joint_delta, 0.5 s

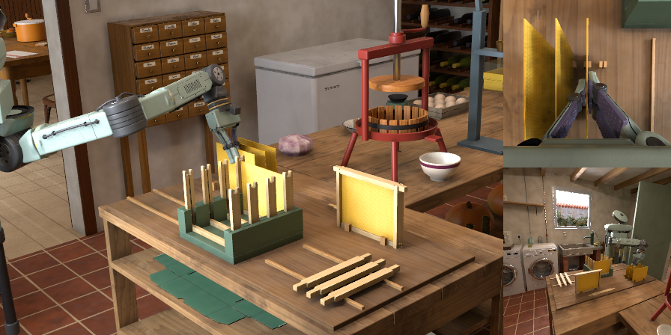R joints 32 106 -88 83 -98 102 109, 842 17 942, 22 -36 -91, -87 -49 -2, 1. Torso joints 615. Base. Camera 578 -2023 1583, 14 94 -31, 99 -16 -5

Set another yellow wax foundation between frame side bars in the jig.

R494527518473518521477499
